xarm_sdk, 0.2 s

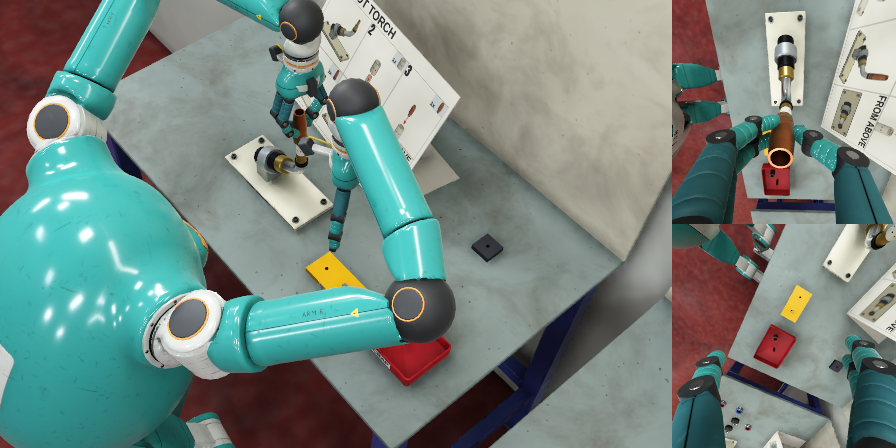R 387 -153 1105, 0 -1 -100, 80 60 0, 126, tips 0 -75 146, 12 74 147, -12 74 147. L 446 83 1049, -4 -1 -100, 100 0 -4, 13, tips 0 16 145, 12 -12 146, -12 -16 146. Base. Camera -132 -826 2233, 35 47 -81, 82 -57 2
right.set_servo_cartesian([386.7, -153.0, 1105.4, -179.8, 0.4, 127.2])
right.set_gripper_position(850)
right.move_thumb(0.0, -75.3, 145.8)
right.move_index(11.5, 74.2, 146.9)
right.move_middle(-11.5, 74.1, 146.9)
left.set_servo_cartesian([446.0, 82.6, 1049.3, -177.9, 0.8, 90.2])
left.set_gripper_position(89)
left.move_thumb(0.0, 16.3, 144.6)
left.move_index(11.5, -12.1, 145.8)
left.move_middle(-11.5, -15.9, 146.0)
base.move(0.0, 0.0, 0.0)

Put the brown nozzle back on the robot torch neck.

right.set_servo_cartesian([386.5, -152.9, 1105.5, -179.8, 0.4, 127.2])
right.move_thumb(0.0, -74.5, 145.8)
right.move_index(11.5, 74.1, 146.9)
right.move_middle(-11.5, 74.0, 147.0)
left.set_servo_cartesian([446.3, 82.6, 1045.5, -177.9, 0.8, 90.3])
left.set_gripper_position(0)
left.move_thumb(0.0, -14.4, 126.8)
left.move_index(11.5, 9.8, 134.9)
left.move_middle(-11.5, 12.2, 131.9)
